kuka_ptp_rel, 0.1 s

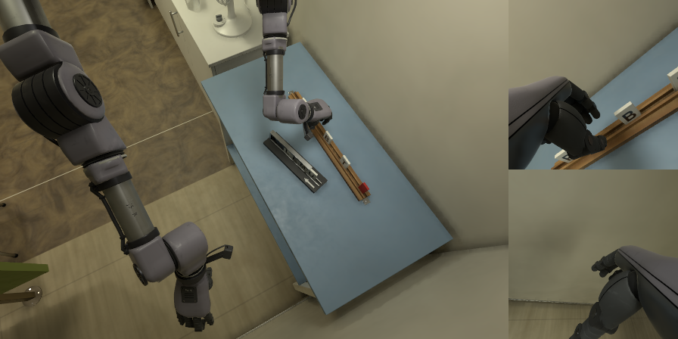R joints 55 -22 4 136 30 -134, 618 75 210, 0 0 -100, 100 0 0, 96, tips 15 -12 123, 26 105 124, 5 106 125, -16 106 122, -40 102 103. L joints -34 6 85 -32 -83 132, 54 434 102, -15 11 -98, 46 -87 -17, 27, tips 15 -26 125, 22 -68 125, 5 -68 125, -11 -40 66, -27 -38 60. Torso joints 803. Base. Camera 571 204 939, -38 -1 -93, 1 100 -1

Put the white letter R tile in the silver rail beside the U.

R: PTP_REL {A1 0.10, A2 0.05, A3 -0.13, A4 -0.01, A5 -0.05, A6 0.01}
L: PTP_REL {A1 -1.26, A2 0.61, A3 -0.86, A4 2.22, A5 1.64, A6 -1.55}
L: GRIP(26.9)
